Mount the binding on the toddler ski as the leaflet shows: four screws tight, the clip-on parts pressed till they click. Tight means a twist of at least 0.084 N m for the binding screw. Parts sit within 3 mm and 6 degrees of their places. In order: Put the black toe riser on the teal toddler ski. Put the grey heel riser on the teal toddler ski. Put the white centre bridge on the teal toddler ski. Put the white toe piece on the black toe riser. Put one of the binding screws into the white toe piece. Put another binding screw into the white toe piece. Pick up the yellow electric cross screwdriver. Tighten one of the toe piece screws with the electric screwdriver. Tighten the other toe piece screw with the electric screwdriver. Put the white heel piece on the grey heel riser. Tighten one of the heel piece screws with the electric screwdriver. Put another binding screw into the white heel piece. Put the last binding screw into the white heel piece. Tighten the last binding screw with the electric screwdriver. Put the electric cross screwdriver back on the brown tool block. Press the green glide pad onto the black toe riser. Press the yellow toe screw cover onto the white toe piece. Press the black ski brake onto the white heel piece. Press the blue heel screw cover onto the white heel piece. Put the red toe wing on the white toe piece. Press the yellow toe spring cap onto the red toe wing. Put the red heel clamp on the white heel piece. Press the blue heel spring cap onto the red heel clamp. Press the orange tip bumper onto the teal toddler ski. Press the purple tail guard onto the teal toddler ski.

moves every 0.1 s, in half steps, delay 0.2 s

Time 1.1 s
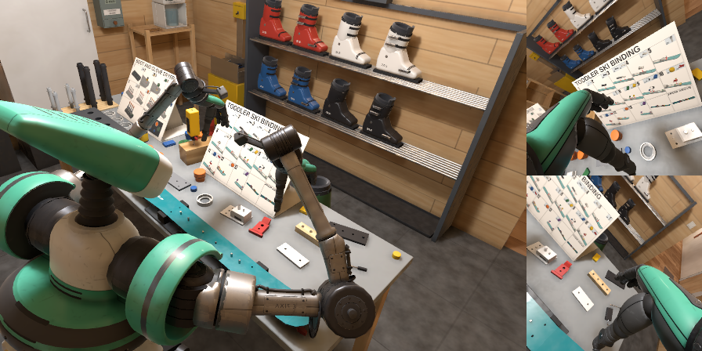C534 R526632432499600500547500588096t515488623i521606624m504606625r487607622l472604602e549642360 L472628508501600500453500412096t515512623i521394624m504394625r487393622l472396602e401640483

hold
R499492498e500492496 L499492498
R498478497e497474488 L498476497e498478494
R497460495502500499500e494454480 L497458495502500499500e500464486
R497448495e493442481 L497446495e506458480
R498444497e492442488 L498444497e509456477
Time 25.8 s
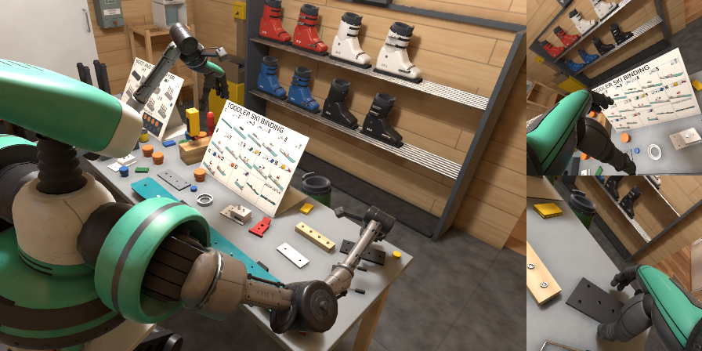C534 R591696455500600502538498592068t515506624i524588625m506588625r490540566l479539560e533650365 L472604508501600500453500412096t515512623i521394624m504394625r487393622l472396602e405617472

R500500500501500497500
R502506499
R502510499
R500512500
R500512500
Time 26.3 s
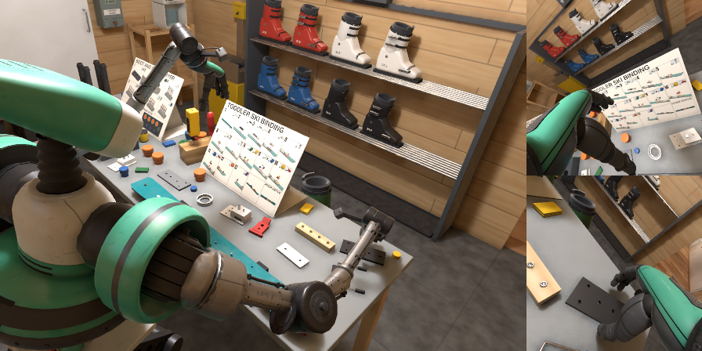C534 R591697455501600502538498592068t515506624i524588625m506588625r490540566l479539560e532650365 L472603508501600500453500412096t515512623i521394624m504394625r487393622l472396602e405617472

R499512498
R499510498
R500508500
R500506500
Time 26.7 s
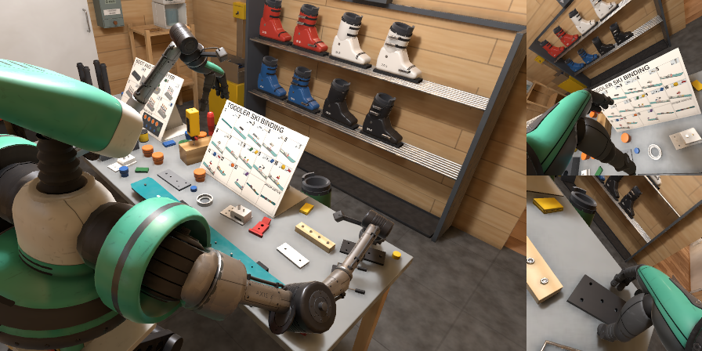C534 R591699455501600502538498593068t515506624i524588625m506588625r490540566l479539560e532651365 L472604508501600500453500412096t515512623i521394624m504394625r487393622l472396602e405617472

R500506500
R500506500
R500504500
R500504500
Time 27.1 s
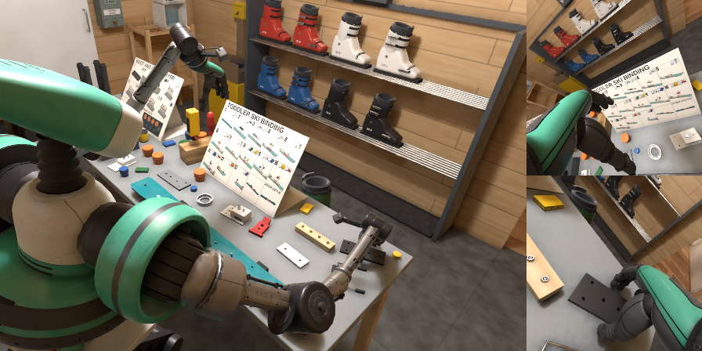C534 R591701455501600502538498592068t515506624i524588625m506588625r490540566l479539560e532651365 L472603508501600500453500412096t515512623i521394624m504394625r487393622l472396602e405617472

R500506500
R500500500
hold
hold
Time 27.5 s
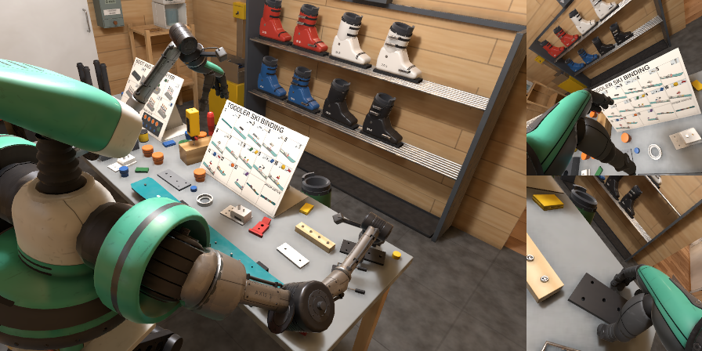C534 R591701455501600502538498592068t515505624i524588625m506588625r490540566l479539560e531651366 L472603508501600500453500412096t515512623i521394624m504394625r487393622l472396602e405617472

hold
Rt499500500
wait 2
R499500498
R499502498
hold
R500504500t500504500i500497500m500497500
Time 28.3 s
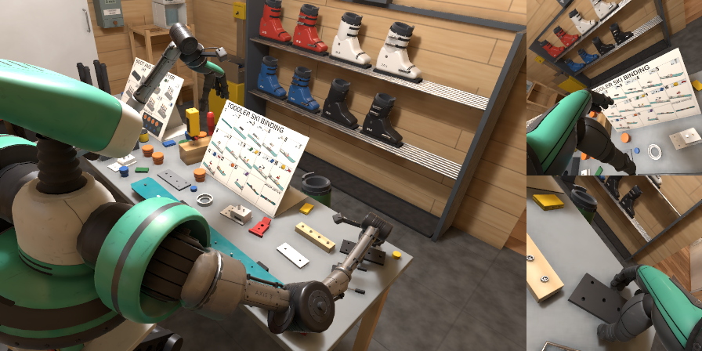C534 R591701455501600502538498592068t515505624i524588625m506588625r490540566l479539560e531651366 L472603508501600500453500412096t515512623i521394624m504394625r487393622l472396602e405617472

Rt500506500i500495500m500495500
Ri500495500m500495500
Rt500506500i500495500m500495500
Rt500506500i500495500m500495500
Rt500506500i500495500m500495500
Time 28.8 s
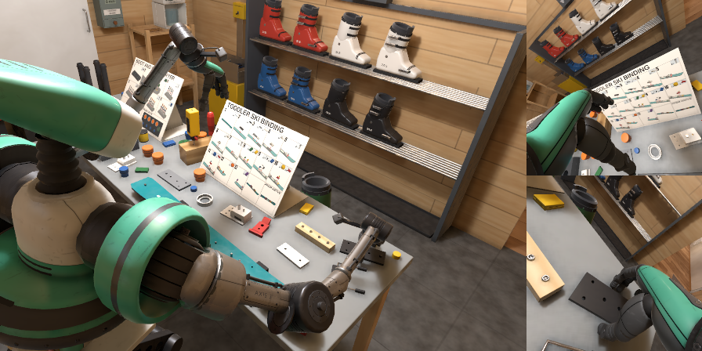C534 R591701455501600502538498592062t515507624i524584625m506584625r490540566l479539560e531651366 L472603508501600500453500412096t515512623i521394624m504394625r487393622l472396602e405617472

R500502500t500506500i500495500m500495500
Rt500506500i500495500m500495500
Rt500502500i500499500m500499500
Rt500507500i500499500m500498499r500500499l500500499
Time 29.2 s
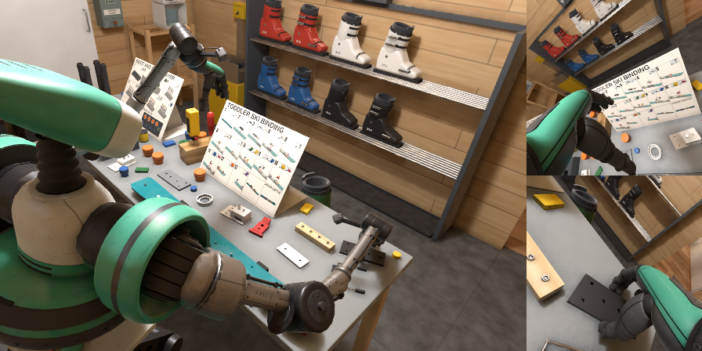C534 R591701455501600502538498592054t515509624i524578625m506578625r490540566l479539560e531651366 L472603508501600500453500412096t515512623i521394624m504394625r487393622l472396602e405617472

Rt501510500i500498500m500498499r500500497l500500497
Rl501500497
R501504502i499496500m500496500r500500497
Rr500500497l501501498
Rm500496499r500500497l500500498
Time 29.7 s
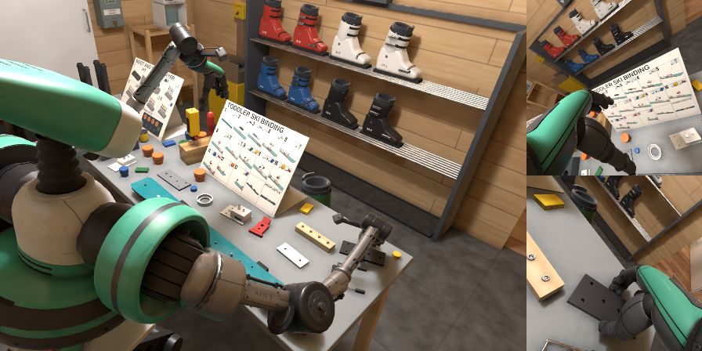C534 R591701455501600502538498592052t515510624i524578626m506578625r490540563l479539557e531651365 L472603508501600500453500412096t515512623i521394624m504394625r487393622l472396602e405617472

Ri500496499r500500497l500500498
Rl500500498
R500500500
R500496500t500509500r500501498l500501498
R500492500
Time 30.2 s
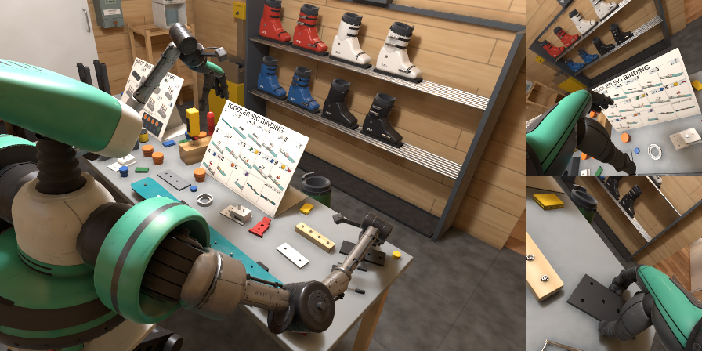C534 R591701455501600502538498592052t515510624i524577625m507577625r491540560l479540554e531651366 L472603508501600500453500412096t515512623i521394624m504394625r487393622l472396602e405617472

R498486501
R499484498t500508499i500496500m500496500r499502499l500501500
R500486500
Rt500507499i500496500m500494499
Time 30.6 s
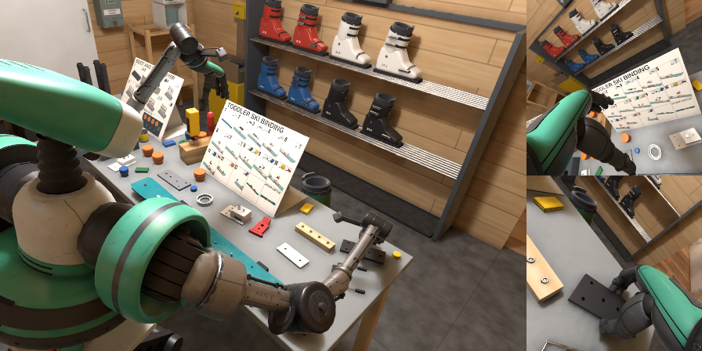C534 R591699455501600502538498593047t515513625i524575625m507577625r491541558l479541552e532651365 L472603508501600500453500412096t515512623i521394624m504394625r487393622l472396602e405617472

hold
hold
R500482500
R497464499500498500500
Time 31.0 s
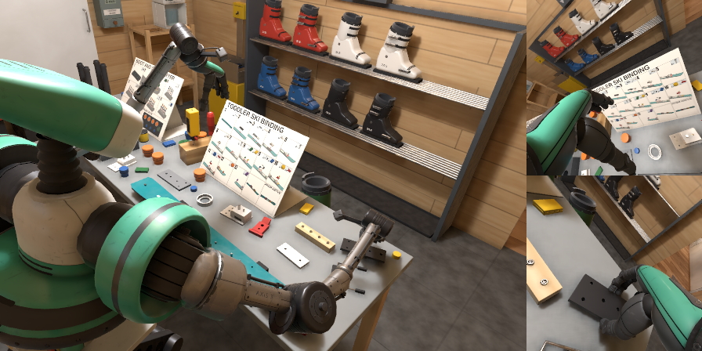C534 R591698455501600502538498592047t515514624i524574626m507577626r490542557l478542552e532651365 L472603508501600500453500412096t515512623i521394624m504394625r487393622l472396602e405617472

R491444496500492500500
R481436496500486500500
R472450494502478499500
R464472492500472500500
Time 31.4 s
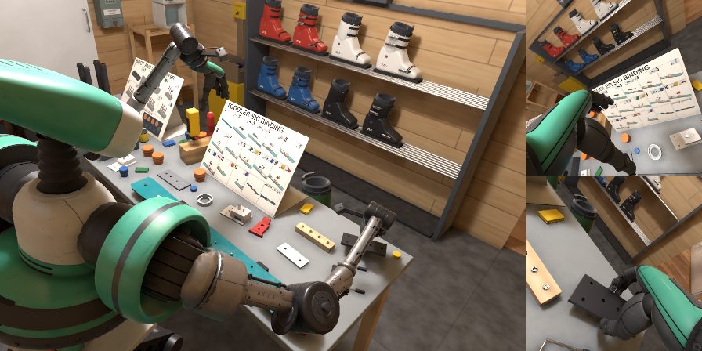C534 R590690455501600502535498594047t515514624i524574626m507576626r490542557l478542552e533649364 L472604508501600500453500412096t515512623i521394624m504394625r487393622l472396602e405617472

R460490490500468500500t502507499m499494498
R460494492500468500500
R460498492500468500500
R461496491500468500500
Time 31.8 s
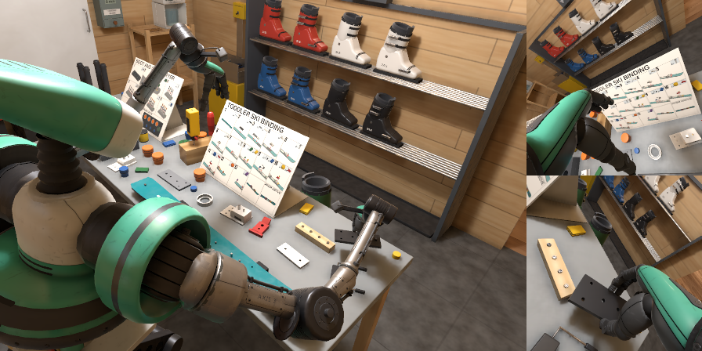C534 R582685453501600503515497599047t515513624i524574626m506576625r490542557l478542552e534648360 L472603508501600500453500412096t515512623i521394624m504394625r487393622l472396602e405617472

R460496490500468500500
R459498491500468500500
R460498492500468500500
R460496492501468502500
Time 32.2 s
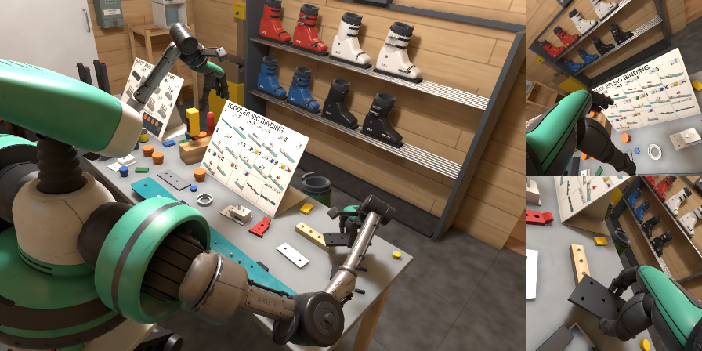C534 R574684452501600503491497600047t516513624i524574626m506576625r490542557l478542552e534649357 L472603508501600500453500412096t515512623i521394624m504394625r487393622l472396602e405617472

R460498490499468503500t500508500
R461498491500468500500
R460498492500468500500
R460498492500468500500
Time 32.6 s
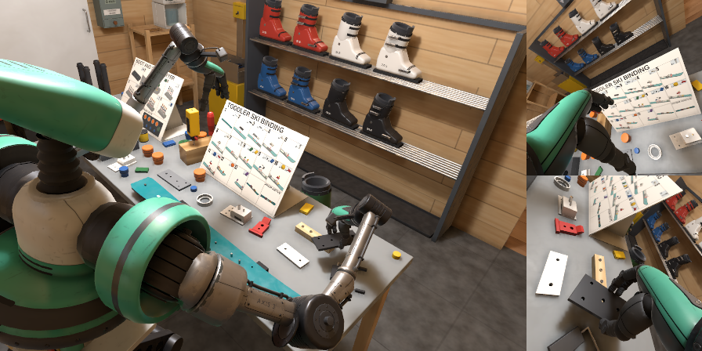C534 R566684450499600504469496595047t516513624i524574626m506576625r490542557l478542552e534649356 L472603508501600500453500412096t515512623i521394624m504394625r487393622l472396602e405617472

R459498491500468500500
R460496492500468500500
R460496492498468501500
R461496491498468501500
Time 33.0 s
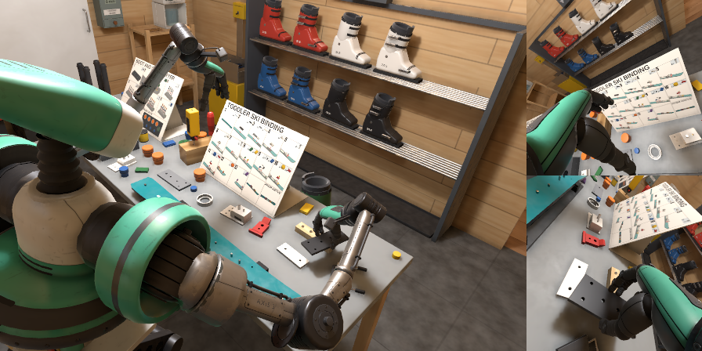C534 R557683448499600504447496585047t516513624i524574626m506576625r490542557l478542552e534650356 L472603508501600500453500412096t515512623i521394624m504394625r487393622l472396602e405617472

R461498491500468500500
R460496492501468502500
R460496492501468502500
R460496492500468500500
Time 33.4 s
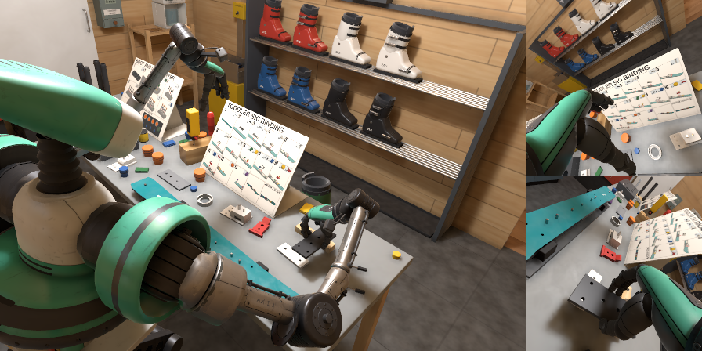C534 R549683446498600503429496570047t516513624i524574626m506576625r490542557l478542552e533650357 L472604508501600500453500412096t515512623i521394624m504394625r487393622l472396602e405617472

R460498492500468500500t499508499
R459498491500468500500
R460496490500468500500
R461496491500470500500
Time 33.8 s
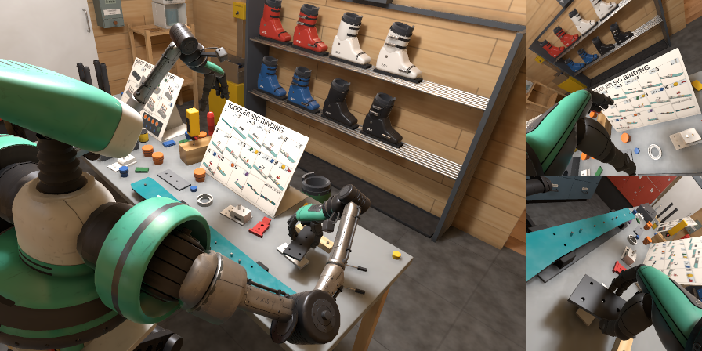C534 R540682445496600503415495552047t515513624i524574626m506576625r490542557l478542552e533651359 L472603508501600500453500412096t515512623i521394624m504394625r487393622l472396602e405617472

R460498492498470501500
R460498492498468501500
R460496492500468500500
R460496492500468500500e505492508
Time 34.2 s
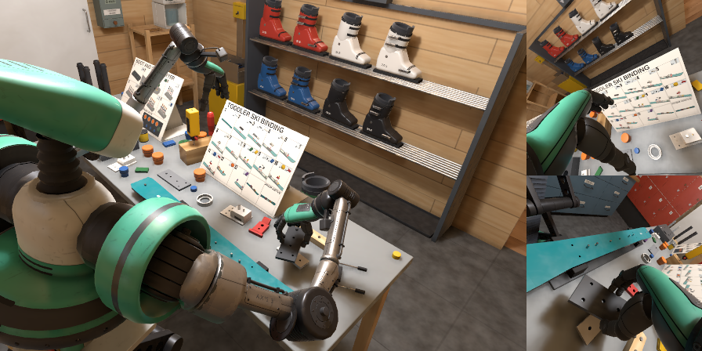C534 R532682443496600502405495531047t514513624i524573626m506576625r490542557l478542552e532651361 L472603508501600500453500412096t515512623i521394624m504394625r487393622l472396602e405617472

R459498491500468500500e510482505
R461496491500468500500e511480507
R460496492499468503500e509482511
R460498492499468503500e508484512
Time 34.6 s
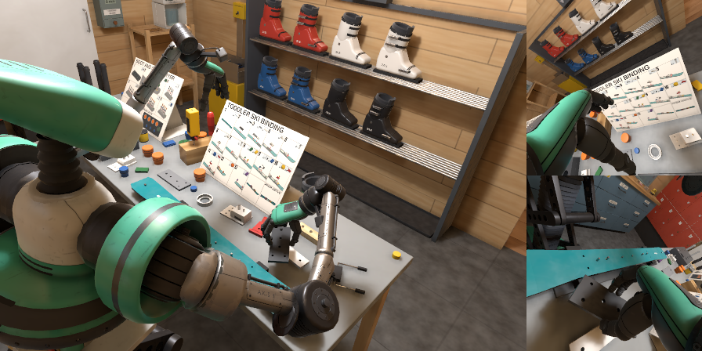C534 R524681441495600502400495508047t514513624i524573626m506576625r490542557l478542552e533650363 L472603508501600500453500412096t515512623i521394624m504394625r487393622l472396602e405617472

R460496492500468500500t502508499i499497499e506484513
R459496491500468500500e506482513
R459498491500468500500e507484515
R460496492501468502500e506484517
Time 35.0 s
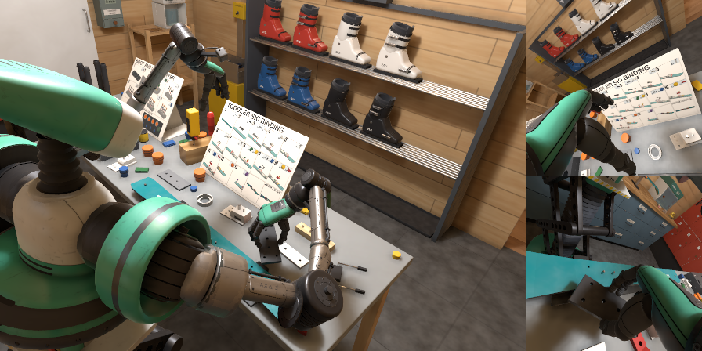C534 R515681440495600500401495484047t515513624i523574625m506576625r490542557l478542552e535646366 L472603508501600500453500412096t515512623i521394624m504394625r487393622l472396602e405617472

R460496492499468503500e503484519
R460496492498468501500e501482521
R459498491500470500500t500508500m501495499e501482521
R459498491500470500500e502484522
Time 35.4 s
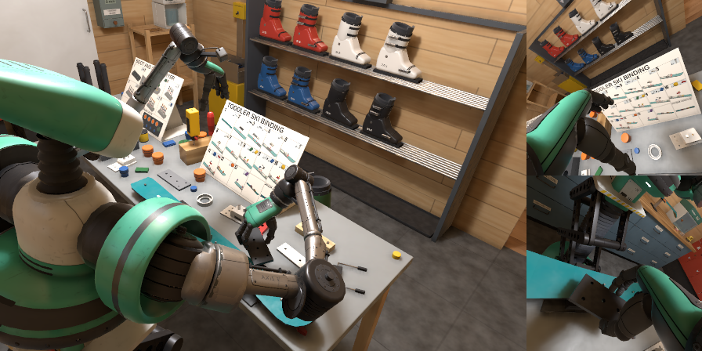C534 R507680438494600499408494462047t516513624i523574625m506576625r490542557l478542552e536643369 L472603508501600500453500412096t515512623i521394624m504394625r487393622l472396602e405617472

R461496491500468500500e502484525
R461496491498468501500e500484526
R462496493500470500500e499482524
R468500494500476500500e500482522
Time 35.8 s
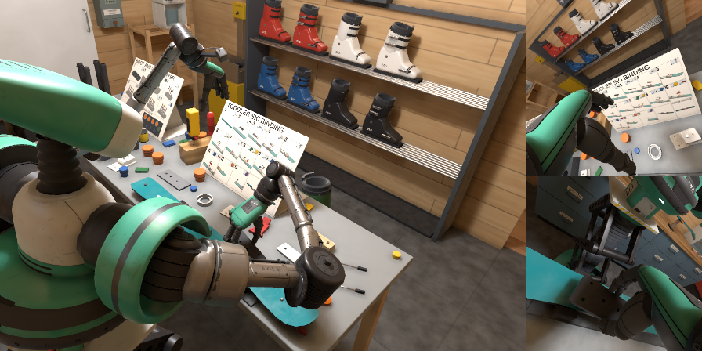C534 R499680436494600497419494442047t515513624i523574625m507576625r490542557l478542552e536639374 L472604508501600500453500412096t515512623i521394624m504394625r487393622l472396602e405617472

R478510495500484500500e500486514
R489518498499492503500e500494507
R494514499499496503500e499498503
hold
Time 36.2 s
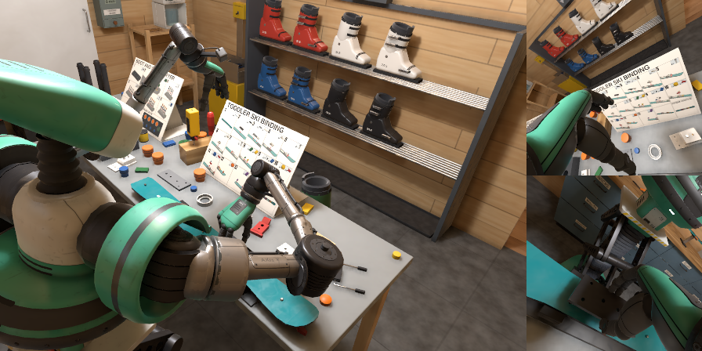C534 R493681435495600496429494430047t515513625i523574625m507576625r490542557l478542552e536636378 L472603508501600500453500412096t515512623i521394624m504394625r487393622l472396602e405617472

hold
hold
R503498498502502499500
R506498494
R507500493502502499500
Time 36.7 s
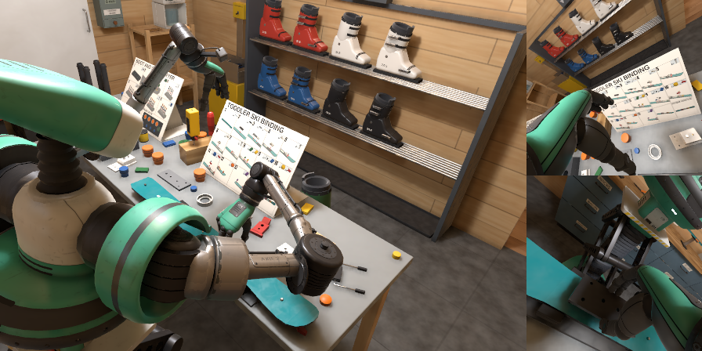C534 R493682435494600496430493429047t515513625i523574625m507576625r490542557l478542552e536635379 L472603508501600500453500412096t515512623i521394624m504394625r487393622l472396602e405617472

R507502493502502499500
R504506495
R501508497
R500510500
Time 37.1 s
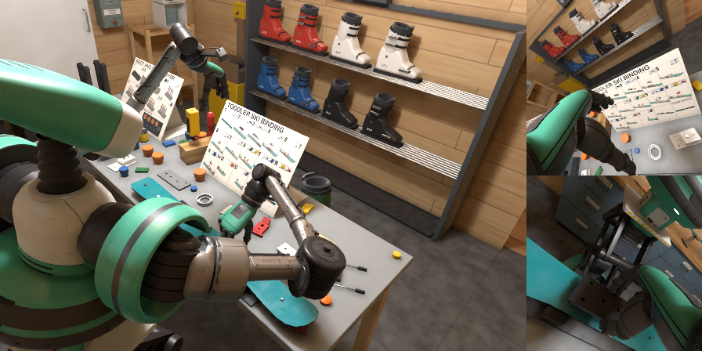C534 R494683433495600498428494430047t515513625i523574625m507576625r490542557l478542552e537635377 L472603508501600500453500412096t515512623i521394624m504394625r487393622l472396602e405617472

R500512500
R500512500
R500510500
R500510500
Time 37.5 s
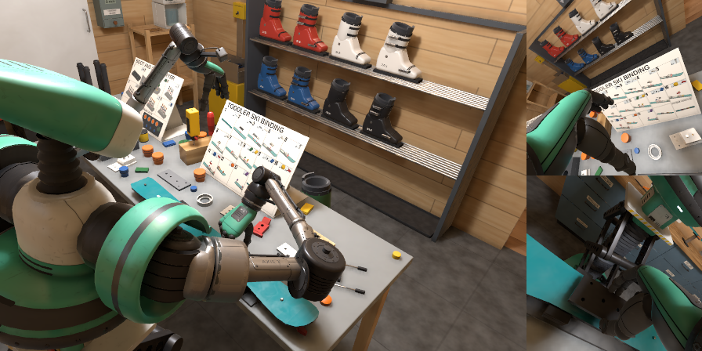C534 R494685433495600497428494430047t515513625i523574625m507576625r490542557l478542552e537636376 L472604508501600500453500412096t515512623i521394624m504394625r487393622l472396602e405617472

R500498500
hold
R500498500
hold
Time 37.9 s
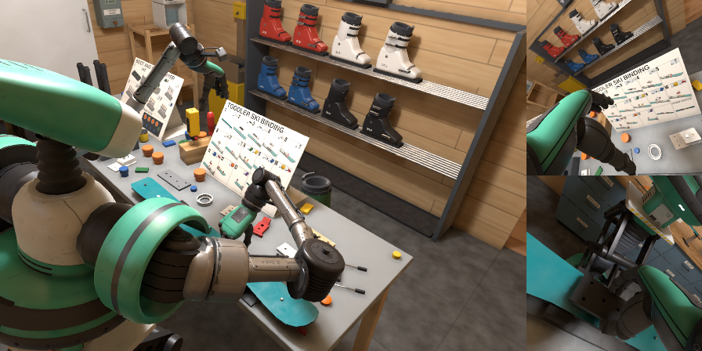C534 R494686433495600498428494430047t515513625i523574625m507576625r490542557l478542552e536636376 L472603508501600500453500412096t515512623i521394624m504394625r487393622l472396602e405617472

hold
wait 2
R500492500
R500484500
R499480498i500497500m499494498
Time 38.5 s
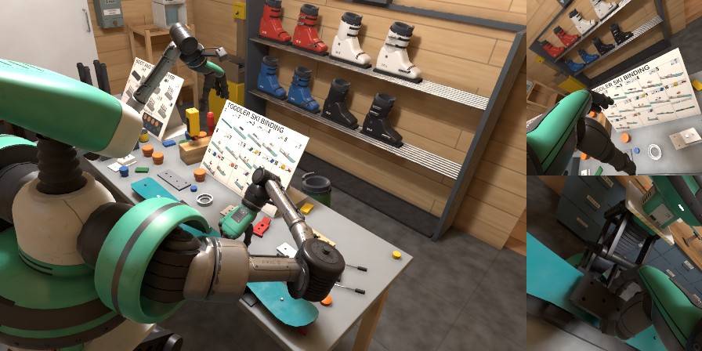C534 R494686433495600497428494430047t515513625i523574625m507576625r490542557l478542552e536636376 L472603508501600500453500412096t515512623i521394624m504394625r487393622l472396602e405617472

R499482498
R500488500
hold
hold
